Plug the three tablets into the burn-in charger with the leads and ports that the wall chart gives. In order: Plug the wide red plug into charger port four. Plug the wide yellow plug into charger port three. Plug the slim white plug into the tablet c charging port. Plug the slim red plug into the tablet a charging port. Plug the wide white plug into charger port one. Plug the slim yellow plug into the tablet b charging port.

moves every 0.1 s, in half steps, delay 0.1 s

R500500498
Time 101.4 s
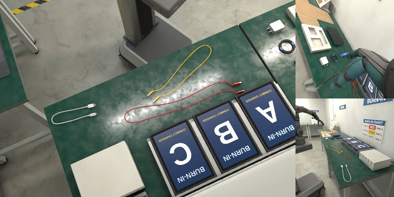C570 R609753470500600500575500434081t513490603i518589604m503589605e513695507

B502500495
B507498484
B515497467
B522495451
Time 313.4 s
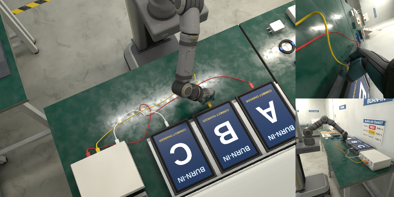C570 R549814361515594470590500544000t515534589i517541591m506537554e526725425

Rt501510495i502490493
Rt501508496i502492494
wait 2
R500500500t501504497i501496496m500500501
Rt500497500i499506499m500498503
Rt499490501i498514500m500499508
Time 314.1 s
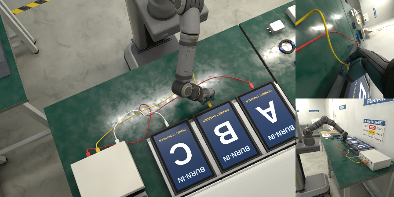C570 R549814361515594470590500544000t515534589i516541591m506538553e526725425

Rt499489502i498515501m500499505
R498486500t499489502
R496468502m500500504
R496444508t500498500i500501500
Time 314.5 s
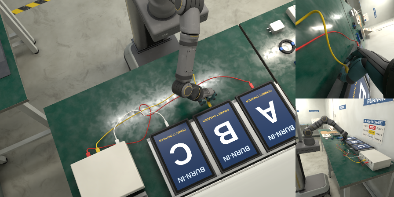C570 R549813361515594470590500544011t514523591i514556592m506536559e526724425

R493430512
R495438512
R496458508
hold
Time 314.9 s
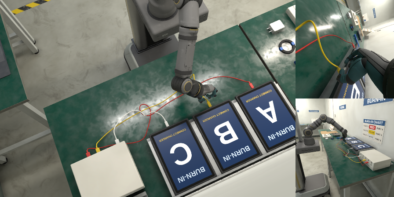C570 R548804363515594469590500544012t514522591i514557592m506536563e525719429

hold
hold
hold
hold
Rt500499502i500502503m499500501
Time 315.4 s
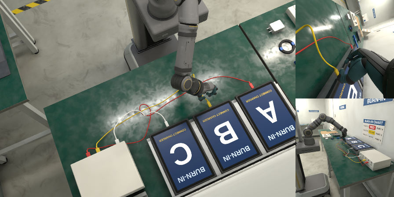C570 R548803363515594470590500544012t514522591i514557592m506536563e525718430

Rt501492509i500511511m499503515
Rt501481514i502523514m498516533
Rt499473511i505528509m500544540
Rt499476505i504519503m501547529
Rt498485500i504508499m502534512
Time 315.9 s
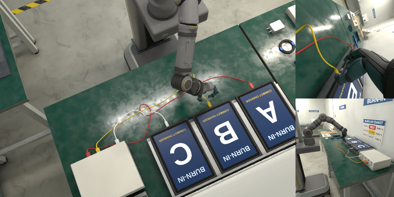C570 R548803363515594470590500544058t514501605i517583606m504560601e525718430

Rt499492499i502504499m501520501
Rm500509499
Rm500506499
Rt500505501i501498500m500500499
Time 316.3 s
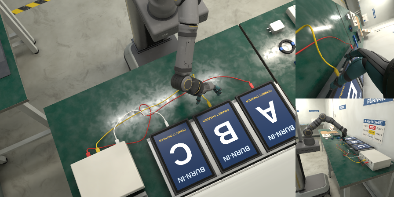C570 R548803363515594470590500544081t513490603i520588605m505588606e525718430

R504500504495500512500t500511501i500492501m500493500
R508500508491502526500t500516501i500487501m500488500
R511498511486502537500t500513500i500487500m500488500
R513500513484504545500t500511500i500489500m500488500e545478552
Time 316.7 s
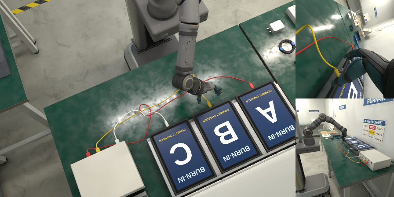C570 R549803364509594467590507544065t513502605i520579606m505581605e527716433

R513500511481504547500t500512500i500489500m500488500e549482555
R515502513479504549500t500514500i500488500m500488500e553488557
R515502511479504549500i500488500m500488500
R515502511479504549500t500504500i500495500m500489500
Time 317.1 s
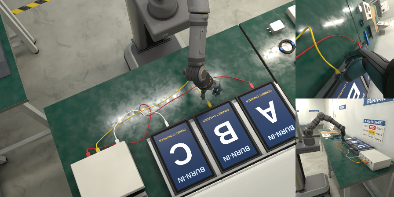C570 R550803365486590459586532540037t513516605i520565606m505566605e535714440

R516504509479504549500t500503500i500495500m500495500
R518506507479504549500t500500499i500498500m500499500
R518506507479502549500t500509498i500493499m500497499
R518508507479504549500t500501500i500498500m500498500
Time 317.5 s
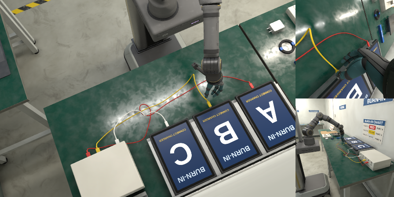C570 R552804366464579451576556534027t513520604i520559606m505560605e543716447

R516508505479504549500t500507499i500496499m500495499
R516510505479504551500t500498501i500502500m501500500e573562550
R514510503479504551500m500501500e572572548
R514512503479502551500e568580546
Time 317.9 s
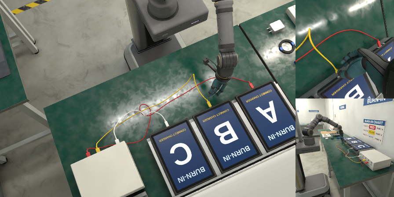C570 R553805367445562445559576526019t513524604i520556605m506556605e553724454

R512514503479502549500e562586541
R512514503479502549500
R512516501477504549500t500499500
R510516501477504549500
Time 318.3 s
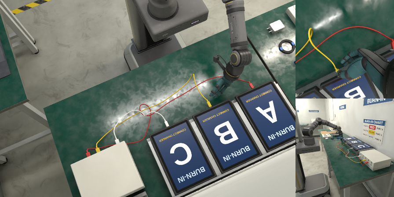C570 R555806367431540440538591517023t513522604i520558605m505558605e562737460

R508518498479504549500
R508520498479504549500
R504526494482502545500
R503534490484502537500
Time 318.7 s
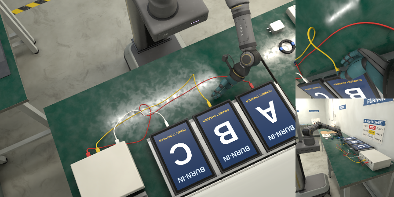C570 R556808367422515439514599506024t513521604i520558605m505558605e566751461

R501530490489502525500
hold
hold
R498504498500500502500
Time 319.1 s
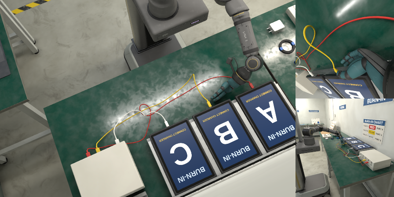C570 R557812366421500439500600500024t513521604i520558605m505558605e566759460

hold
hold
R485500483
R472500468t500502500i500498500m500498500
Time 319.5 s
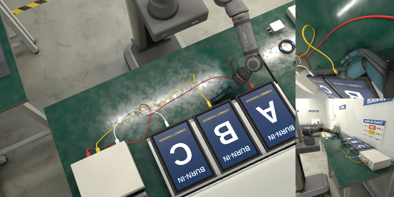C570 R557812366421500439500600500024t513521604i520558605m505557605e566759459

R464500460t500504500i500499500m500499500
R464500462t501510498i500496499m500496499
R473498475t501517495i499492498m500492497
Rt500498500i500499500m500499500
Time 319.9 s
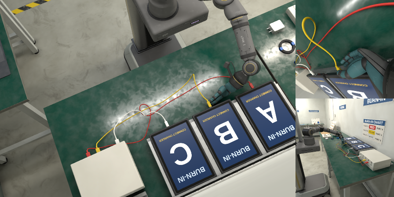C570 R552812361421500439500600500016t513527604i520555605m505555605e565759455

hold
Rt499491503i501502502m500501502
Ri500498501m500497501
Ri500496500
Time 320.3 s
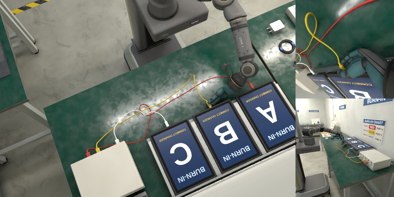C570 R551812360421500439500600500017t513524604i520554605m505554605e565759455

Ri500494500m500495500
Ri500494500m500495500
Ri500495500m500495500
Ri500493500m500495500
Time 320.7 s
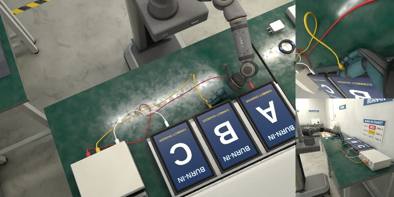C570 R551812360421500439500600500012t513524605i520548606m505548606e565759455

Rt500504499i500496499m500499499
Rt501511497i499496498m500496497
Rt502519494i498493496m499493496
Rt502521492i498492495m499491495
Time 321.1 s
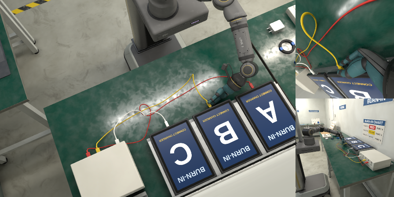C570 R551812360421500439500600500004t513528604i520544606m505546605e565759455

Rt502518493i498491495
Ri497490495m500490495
hold
hold
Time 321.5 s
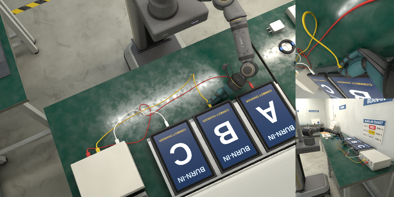C570 R551812360421500439500600500002t513531603i520544605m505546604e565759455

hold
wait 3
R498500498496500494500t502522490i498487494m498487493
R498500498493500490500t503524489
R502498494i498486494m498486493e503502510
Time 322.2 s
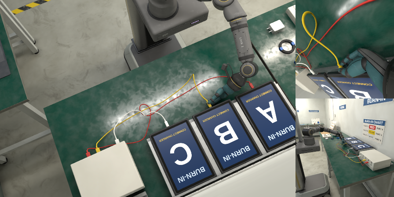C570 R551812360421501439502600499001t513531603i519544605m505545604e565759455

R505494488t503524488e500504500
R509494482496498496500
R509494478498498498500
R509496480t501523489i501484492m498485491
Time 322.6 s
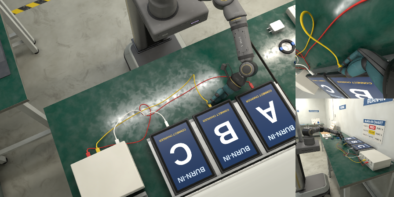C570 R551812359421502439505600497000t515532603i515545605m506545605e565759455

hold
R505496486
Rt496522489
Rt495522489i498485493m499487492
hold
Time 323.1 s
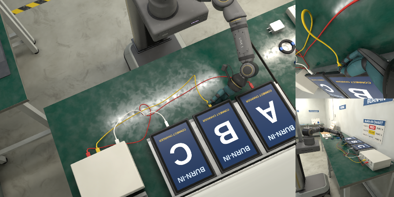C570 R552812358421502439505600497000t518532603i519545605m505544604e565760454

R503498488500498500500t494522489
R503498488506498502500t499524488m499488493
R503500488514498507500
R503500488520498509500
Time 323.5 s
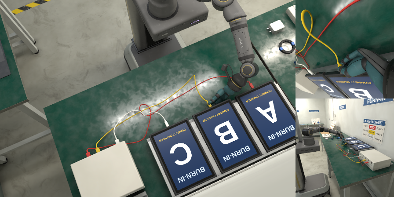C570 R552812358421502439504600498000t519532603i520545605m507544605e564759453

R501500490521498511500
R501498490518498507500
hold
R500498492
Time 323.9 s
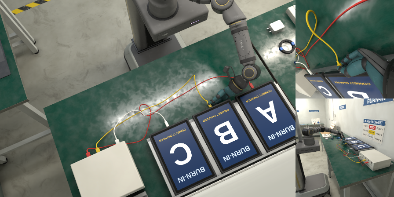C570 R552812358421505439500600508000t520532603i520546605m508544604e563759450

hold
hold
R500496492512498507500
R501494490522498509500
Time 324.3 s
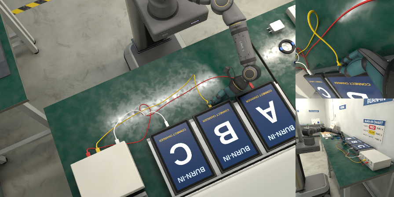C570 R552813358421506440499599511000t520532603i521546606m508544605e563759449

R501494488521500511500t496523489
R503496486
hold
hold
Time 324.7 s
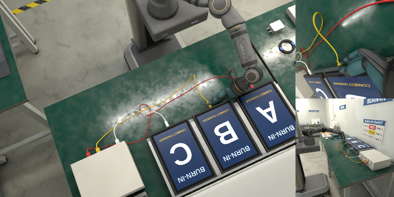C570 R552812358420508441495598520000t520533603i521547606m508545605e560760444

Rt495522490m496486492
R501498488500498500500
hold
hold
R496498496t496511496i498491497m498493497
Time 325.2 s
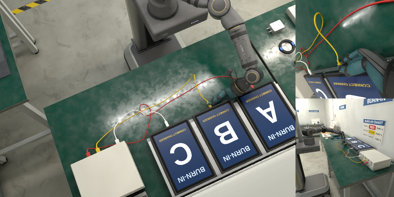C570 R552812358420508441495598520000t521534603i521547606m506545605e560760444

R494500504t500500499i500499500m501500500
R492500508t500499500i500501500m501501500
R491500512t500498500i500501500m501502500
R503498522t500499500i500502500
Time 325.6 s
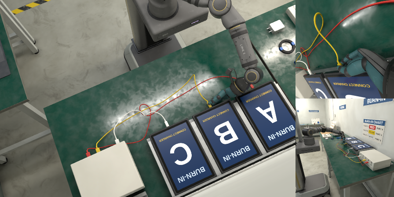C570 R552812358420508440495598520003t521531603i521548606m507546605e561759446

R518496531t500498500i500503500m500503500
R532490538t497491501i499510499m500510500
R532480538t494490501i499509499m499510500
R522458537t494493501i499506499e514474537
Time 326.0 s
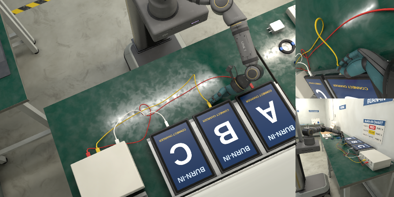C570 R554812362420508440495598520013t520527604i521554606m507552605e563758450

R508436534t495497501e514462547
R496416530t497499500m499501500
R488406531t498498500i500502500m499502500
R477402549t499492500i500507500m499508500
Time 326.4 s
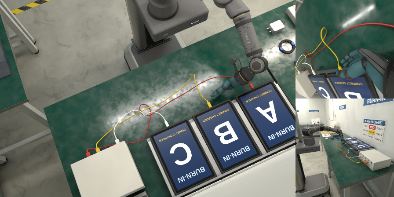C570 R556803368421508440495598520023t514522605i520558605m506557605e565751457

R466404572t499497500i500502500m500502500
R459416590t499493500i500506500m500506500
R457430592t500490500i500509500m500509500e490432604
R468454568t500485500i500515500m500515500e492458574
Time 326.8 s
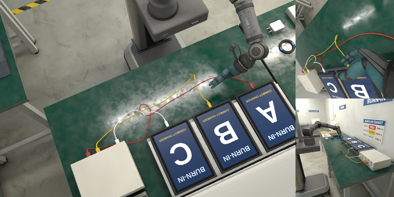C570 R552789377421508440495598520034t513516605i520563605m505563605e565739470

R480474541t500482500i500517500m500518500
Rt500482499i500515500m500518499
Rt500485499i500514499m500515500
hold
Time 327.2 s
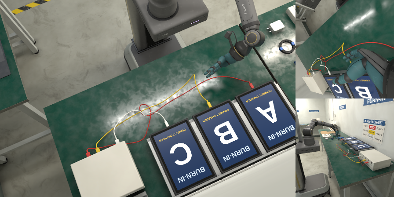C570 R549785384421508440495598520075t513496604i520583606m505583605e564736476

Rm500504500
hold
hold
hold
